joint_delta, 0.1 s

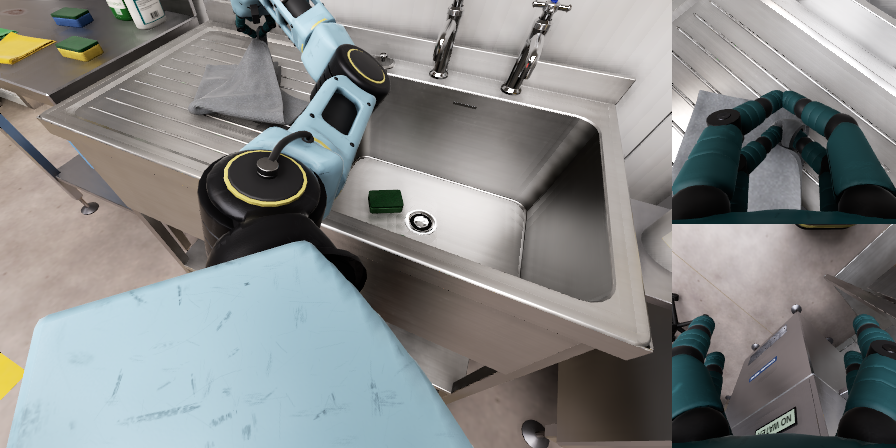R joints 144 54 -126 110 -59 91 136, 418 -242 1033, 0 0 -100, 0 100 0, 112, tips 19 -66 131, 19 66 131, -19 66 131, -19 -66 131. L joints 76 47 71 71 129 75 -115, 170 874 1018, 5 68 -73, 100 -8 0, 0, tips 19 4 132, 19 -6 133, -19 -8 133, -19 8 133. Torso joints 609. Camera 78 71 1300, 20 56 -80, 94 -34 0

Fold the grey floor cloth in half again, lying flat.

Rt500500500i500500500m500500500r500500500 L464485514458445438638500t500485491i500525486m500525486r500475486
